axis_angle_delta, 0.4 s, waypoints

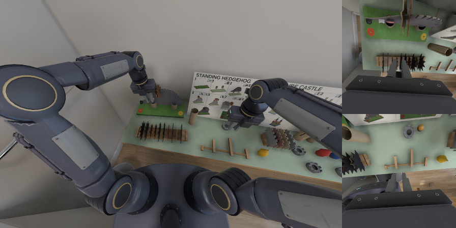R 293 -283 226, 0 0 -100, -19 -98 0, 16. L 467 113 221, -1 -17 -99, -9 -98 17, 13. Base. Head 0 54. Camera 44 -1 682, 58 0 -81, 0 -100 0

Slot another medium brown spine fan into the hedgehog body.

right position: 0.0 0.0 0.0; rotation: 0.71 -0.71 0.05 0.1
left position: -9.5 1.2 -11.0; rotation: 1.00 -0.07 -0.03 9.3
base: 0.0 0.0 0.0
head: -0.1 -0.1
